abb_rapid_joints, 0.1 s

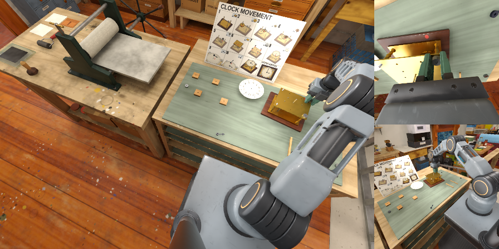R joints 17 57 64 0 60 168, 623 -169 100, 0 0 -100, -8 -100 0, 18. Torso joints 522. Base. Camera -3 190 729, 40 17 -90, 39 -92 0
MoveAbsJ [16.7,56.6,64.2,0.0,59.5,167.9], vmax, fine, tool0;
g_MoveTo 17.7;
Set_torso [522.5];
Set_base [0.0,0.0,0.0];

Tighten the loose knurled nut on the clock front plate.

MoveAbsJ [16.6,56.6,64.1,0.0,59.5,168.1], vmax, fine, tool0;
g_MoveTo 0.0;
Set_base [0.1,0.0,0.0];
